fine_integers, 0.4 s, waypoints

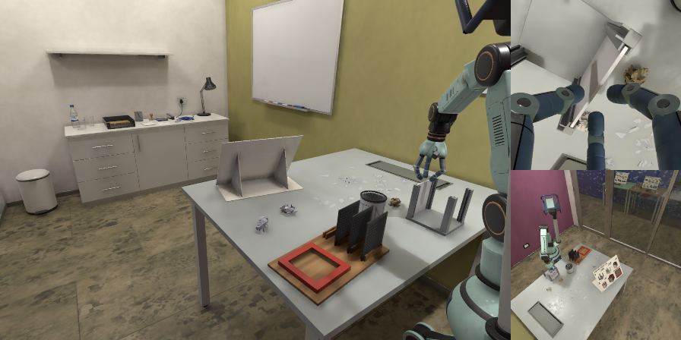R 311 -287 173, 1 0 -100, 100 -1 1, 26, tips 0 -22 146, 18 11 146, -18 10 146. Base. Camera -164 864 594, 77 -53 -36, -56 -83 1
31071,-28669,17303,22249,22109,184,2636,0,-2181,14610,1804,1088,14634,-1782,1048,14644,0,0,0

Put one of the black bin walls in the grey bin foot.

30369,-23990,20812,22418,22054,53,2646,0,-2164,14605,1795,1127,14624,-1815,1055,14656,-24,33,-1
